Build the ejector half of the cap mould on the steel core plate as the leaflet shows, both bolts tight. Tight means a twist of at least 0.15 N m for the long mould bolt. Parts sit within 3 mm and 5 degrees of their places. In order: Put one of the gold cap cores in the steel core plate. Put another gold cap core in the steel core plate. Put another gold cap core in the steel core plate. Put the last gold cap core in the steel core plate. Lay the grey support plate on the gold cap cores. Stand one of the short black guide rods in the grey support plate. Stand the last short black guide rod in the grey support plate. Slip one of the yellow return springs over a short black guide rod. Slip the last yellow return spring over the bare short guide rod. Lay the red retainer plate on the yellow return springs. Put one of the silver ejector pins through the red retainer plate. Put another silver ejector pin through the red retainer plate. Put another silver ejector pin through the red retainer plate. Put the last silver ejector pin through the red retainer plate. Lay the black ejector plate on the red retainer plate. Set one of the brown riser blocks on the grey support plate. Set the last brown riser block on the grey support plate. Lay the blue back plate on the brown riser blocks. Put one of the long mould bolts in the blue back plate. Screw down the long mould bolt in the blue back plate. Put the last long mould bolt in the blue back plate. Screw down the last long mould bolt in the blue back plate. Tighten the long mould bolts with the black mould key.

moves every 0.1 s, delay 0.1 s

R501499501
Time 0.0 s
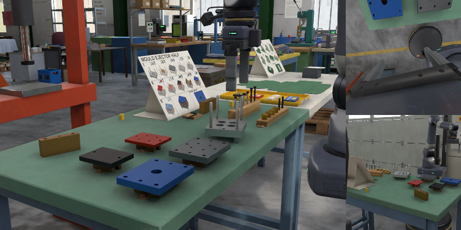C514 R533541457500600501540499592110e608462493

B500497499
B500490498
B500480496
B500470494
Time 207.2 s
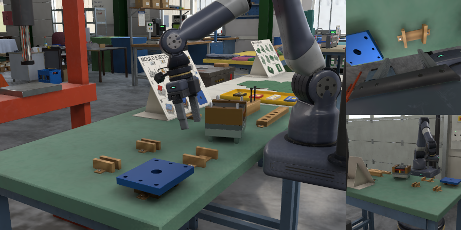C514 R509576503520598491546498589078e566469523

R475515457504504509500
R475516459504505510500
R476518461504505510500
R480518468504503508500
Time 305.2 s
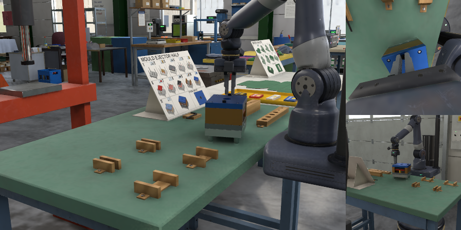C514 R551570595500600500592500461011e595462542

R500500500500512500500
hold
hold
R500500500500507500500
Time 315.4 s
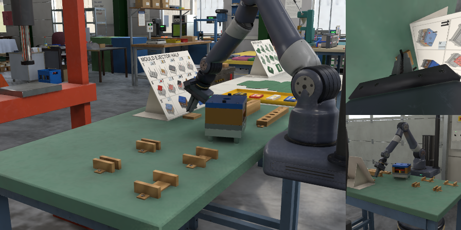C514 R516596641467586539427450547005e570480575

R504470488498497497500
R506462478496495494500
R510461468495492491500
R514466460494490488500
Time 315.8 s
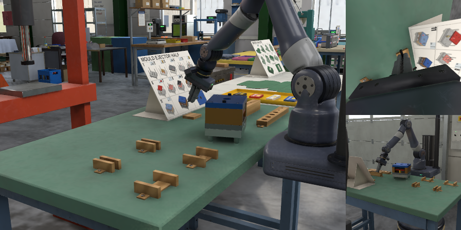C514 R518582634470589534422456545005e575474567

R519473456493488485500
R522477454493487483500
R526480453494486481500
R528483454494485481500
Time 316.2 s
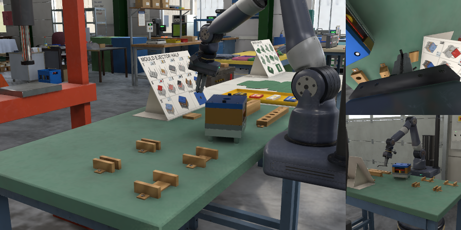C514 R526571615486597522408479533005e583466554

R531485457495484480500
R533488461496484479500
R533489465497485479500
R532490469498485479500
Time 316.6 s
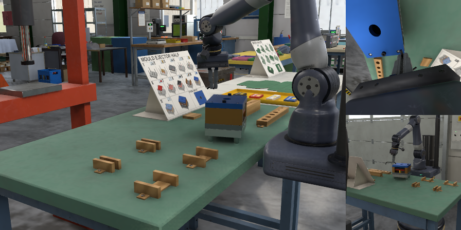C514 R538564597510598515401509511005e589463544

R531491474500485479500
R530492478501485479500
R528492483502485479500
R525492487503485480500
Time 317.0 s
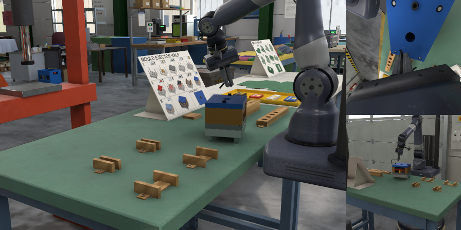C514 R551560586536591520408538490005e592462538

R523492489505485480500
R519493492506485480500
R514494495507485481500
R511495497507485481500
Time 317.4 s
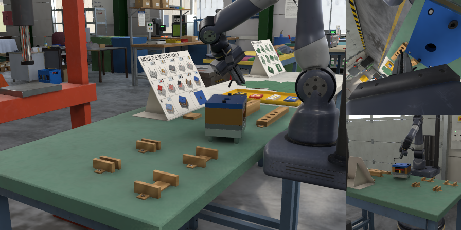C514 R559557582555575537428565475005e591461536

R507497498508486482500
R502501498509486484500
R500506499508489488500
R500510500505493493500
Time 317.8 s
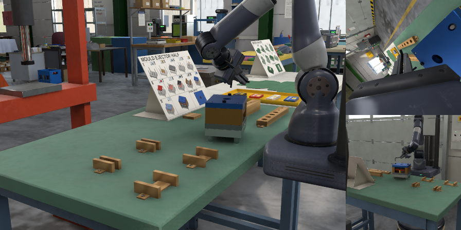C514 R561557581561554558453583471005e584463535

R500508500502497497500
hold
hold
R501500501500499500500
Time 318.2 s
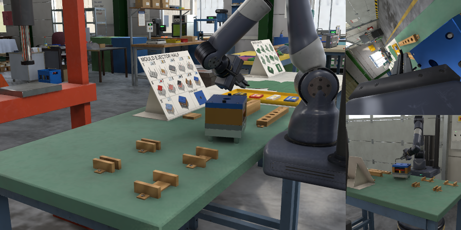C514 R561559580561550562458586472005e579464535

R501501501500497500500
R501502500500495500500
R501502500500495500500
R501501500500496500500
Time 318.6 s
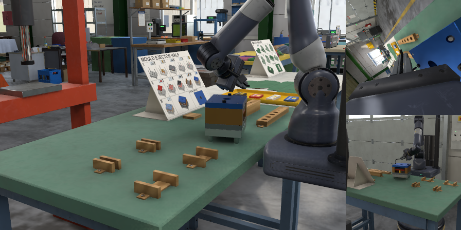C514 R561560580558549565460587470005e579464534

R502501500500497500500
R502502501500498500500
R501503503
R501503503
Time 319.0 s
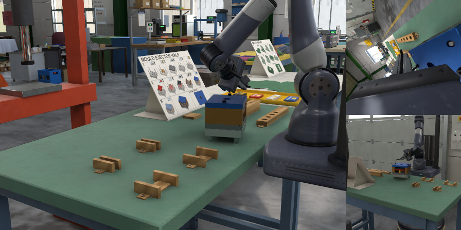C514 R562561581555549567461587468005e580464534

R502503503
R502502503
hold
R501502501
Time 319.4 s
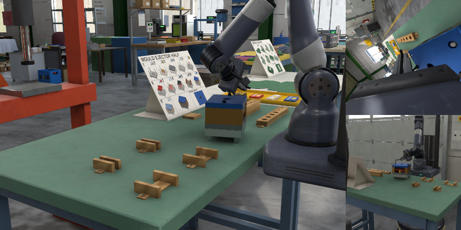C514 R562562582555549567461587468005e579464534

R500503500
hold
hold
hold
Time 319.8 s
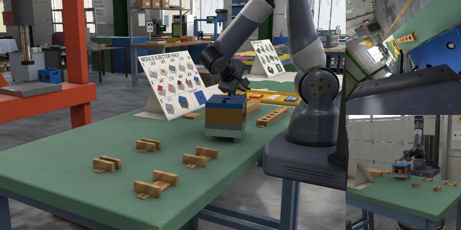C514 R562563581556549567462587468005e578465534

R498500499500504500500
R496500497500509500500
R495500495500513500500
R494500495500514500500
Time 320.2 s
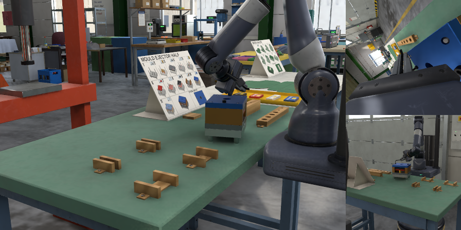C514 R561563580562549561459587472005e576465535

R493500495500515500500
R493500495500515501500
R493500496500514501500
R494500497500512501500
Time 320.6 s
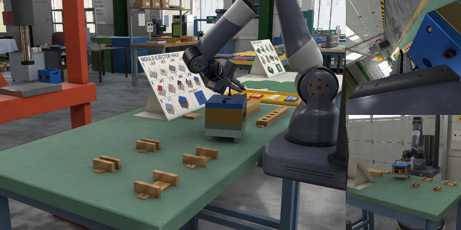C514 R558563579573549547454587481005e569468538

R495500497500509501500
R496500498501506501500
hold
R499500499501501501500
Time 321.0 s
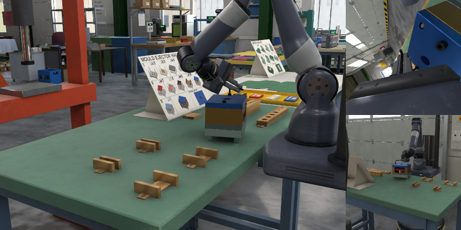C514 R557563578578549539453587486005e566470540

R502500500500496501500
R504500501500491501500
R504500502500492501500
hold
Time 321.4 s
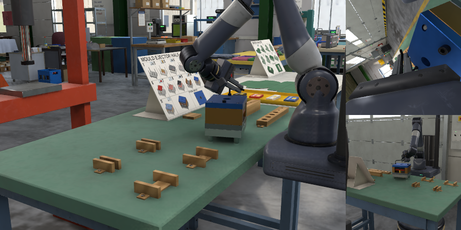C514 R558563578574549545454587482005e567469539

hold
hold
R501491500501499500500
R502482498501496500500
R504479492500486500500
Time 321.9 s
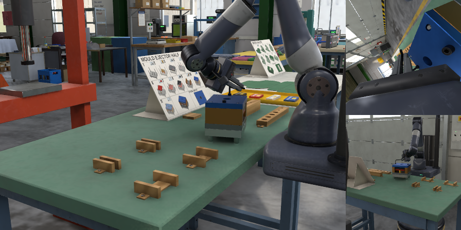C514 R558560578574549547454587481005e569468539

R507482485500476500500
R506488478500470500500
R502495472499468500500
R497502467499468499500
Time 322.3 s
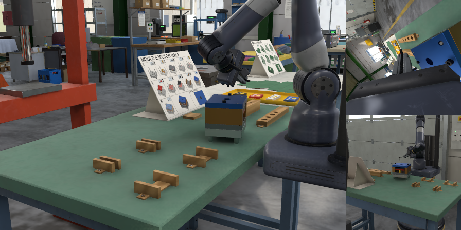C514 R559554570551549571464587466005e585463530

R495508466500471499500
R496513474500480500500
R497514486499489500500
R498510494
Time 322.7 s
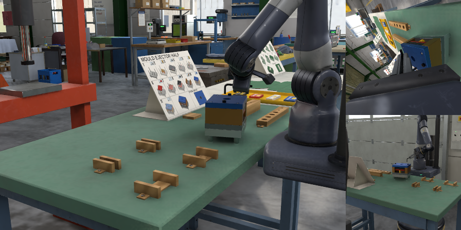C514 R557557557522548585480587455005e593461525

R500504499
hold
hold
R501500501500498500500
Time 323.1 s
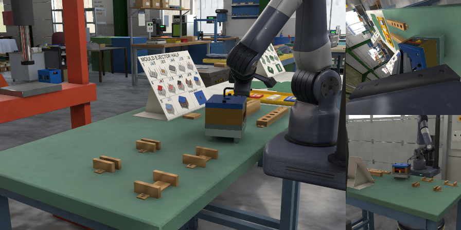C514 R557559556521549585481587454005e591461524

R501501501500497500500
R501501501500496500500
R502501501499495500500
R502501501499496500500
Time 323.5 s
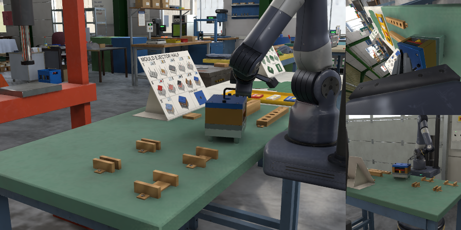C514 R557560557517549585483587453005e592461524

R502502501500497500500
R501503502500498500500
R500503503
R500502503
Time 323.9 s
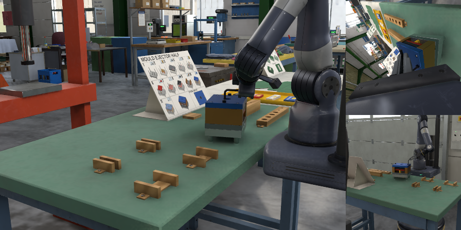C514 R557561557513550586485587452005e594461525

R500502503
R500502504
R500502503
R500502501
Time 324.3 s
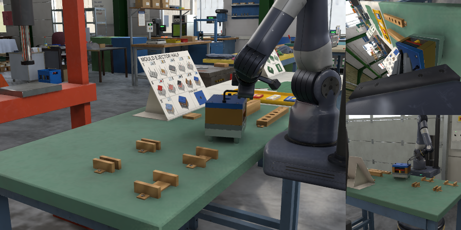C514 R557562558513550586485587452005e593461525

R500502500
R500502500
hold
hold
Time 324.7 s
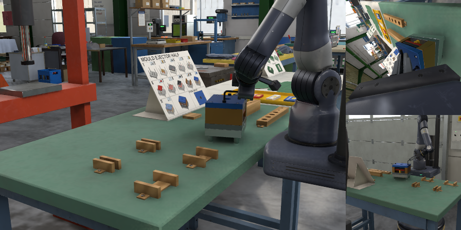C514 R557562558513549586485587453005e592461524

hold
R500500498500504500500
R499500495500509500500
R498500493500513500500
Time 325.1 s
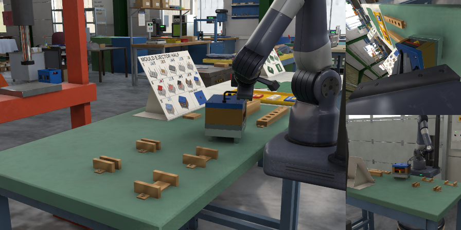C514 R557562557517550585483587453005e591462524

R497500492500514500500
R497500492500515500500
R496500492499515501500
R496500492499514501500
